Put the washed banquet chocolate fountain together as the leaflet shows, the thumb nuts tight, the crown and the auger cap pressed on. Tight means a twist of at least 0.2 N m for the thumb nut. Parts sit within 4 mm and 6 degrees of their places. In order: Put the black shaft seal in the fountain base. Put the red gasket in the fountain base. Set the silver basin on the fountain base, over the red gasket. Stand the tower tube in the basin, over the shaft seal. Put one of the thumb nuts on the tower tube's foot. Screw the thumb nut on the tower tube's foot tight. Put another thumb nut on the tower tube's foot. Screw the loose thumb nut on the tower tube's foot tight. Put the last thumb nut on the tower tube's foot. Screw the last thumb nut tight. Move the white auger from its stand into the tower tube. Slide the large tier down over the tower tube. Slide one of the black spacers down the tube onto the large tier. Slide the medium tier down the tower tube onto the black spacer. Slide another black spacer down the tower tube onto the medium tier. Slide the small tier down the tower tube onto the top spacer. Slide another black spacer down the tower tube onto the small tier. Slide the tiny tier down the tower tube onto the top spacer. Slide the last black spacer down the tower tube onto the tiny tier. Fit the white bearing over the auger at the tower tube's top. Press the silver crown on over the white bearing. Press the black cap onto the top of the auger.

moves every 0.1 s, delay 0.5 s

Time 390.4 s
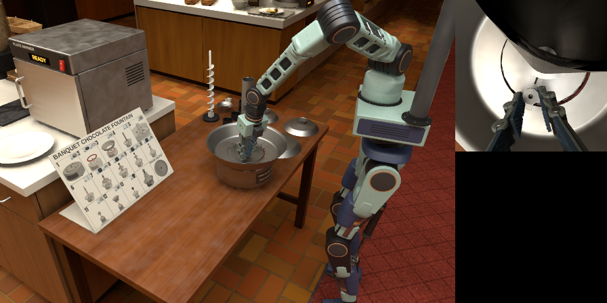C533 R516698545491598519590500543024e571567495

R498501500500518501500e499515493
R498501500500519501500
R498501500500519501500
R498501500500518500500
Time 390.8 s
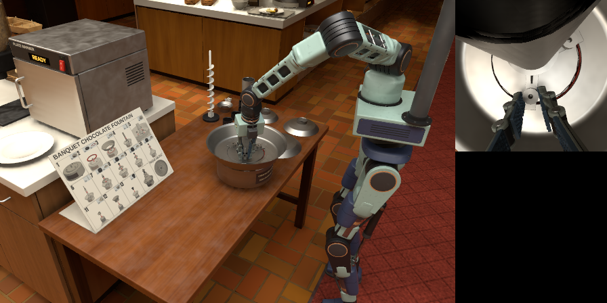C533 R516698545497598521599500515024e572572491

R498501500500519500500
R498501500500519501500
R499501500500519501500
R498501500500519501500
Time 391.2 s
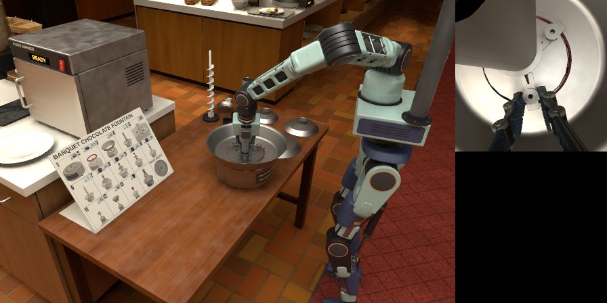C533 R515698545503598521599500487024e571578489

R498501500500518501500e496511501
R498501500500518501500
R499501500501519501500
R499501500500518500500
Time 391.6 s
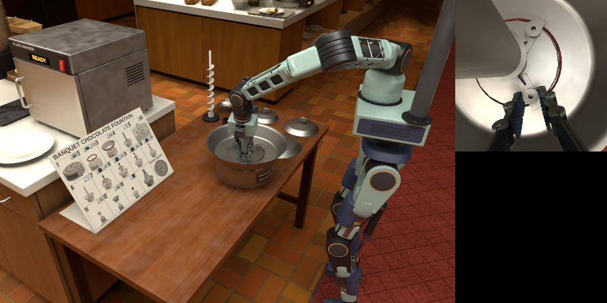C533 R515698545509598520592500460024e569582489

R499501500500515500500
R499501500500512501500
hold
R499501500500502500500
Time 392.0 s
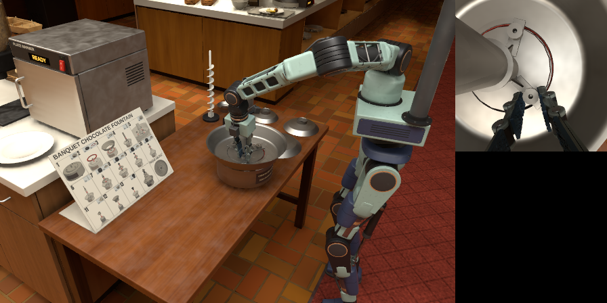C533 R515698546514598517577500436024e567586490

hold
hold
hold
R500500500
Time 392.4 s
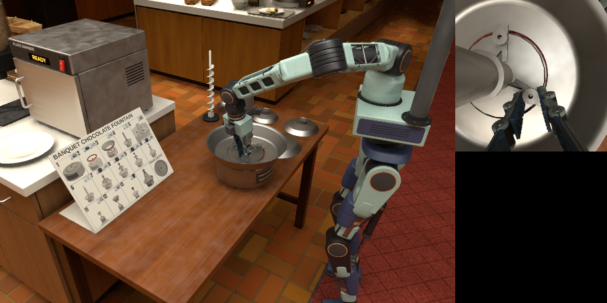C533 R515698546517598514562500422024e565587492

R500499500
hold
hold
hold
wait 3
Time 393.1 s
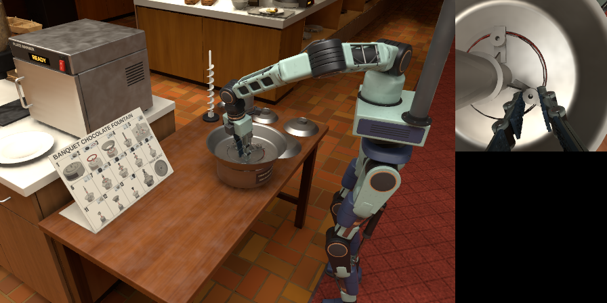C533 R515698546517598513562500421024e565587492

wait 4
R499500500500500500514
R499500500500500500507
R500500500
hold
R500500499500496500500
R500500499500488500500
R501500499500479500500e508495493
R502500499500472500500
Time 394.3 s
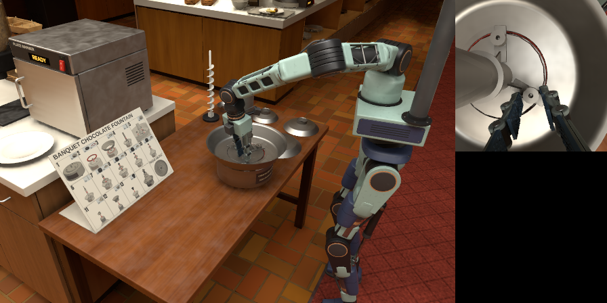C533 R514698546517598513562500421031e565587492

R502500499500467500500
R501500500500466500500e510486494
R501500499500466500500
R502500499500466500500
